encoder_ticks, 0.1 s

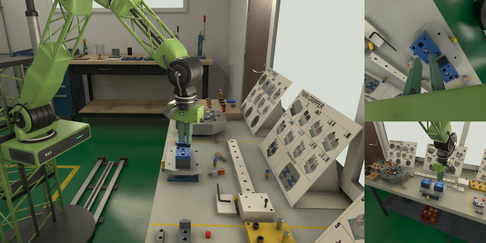R joints 6 34 99 0 47 89, 847 -84 139, 0 0 -100, -100 10 0, 16. Torso joints 580. Camera 1154 -875 535, -35 87 -35, 93 37 0
2118,2433,3172,2050,2587,3064,16,580

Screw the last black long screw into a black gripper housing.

2125,2460,3116,2050,2617,2865,16,580
